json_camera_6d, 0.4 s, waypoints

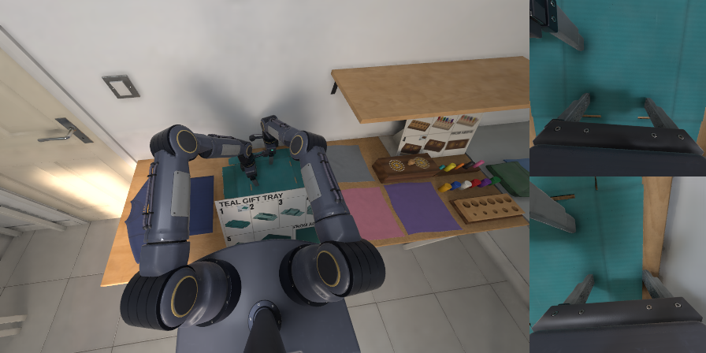R 25 -116 1010, 1 55 83, -18 -82 54, 88. L -49 -7 938, 21 49 84, 14 84 -52, 100. Base. Head -8 58. Camera 809, 0 -53 -85
{"right": {"position": [0.025, -0.116, 1.010], "rotation": [-0.983, 0.156, -0.094, -0.182, -0.819, 0.544], "gripper": 0.088}, "left": {"position": [-0.049, -0.007, 0.938], "rotation": [0.969, -0.224, -0.106, 0.137, 0.840, -0.525], "gripper": 0.100}, "base": [0.000, 0.000, 0.000], "head": [-0.138, 1.011]}

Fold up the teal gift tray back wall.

{"right": {"position": [0.026, -0.118, 0.999], "rotation": [-0.983, 0.158, -0.093, -0.183, -0.812, 0.555], "gripper": 0.087}, "left": {"position": [-0.050, -0.004, 0.944], "rotation": [0.967, -0.232, -0.101, 0.146, 0.839, -0.525], "gripper": 0.100}, "base": [0.000, 0.000, 0.000], "head": [-0.140, 1.011]}
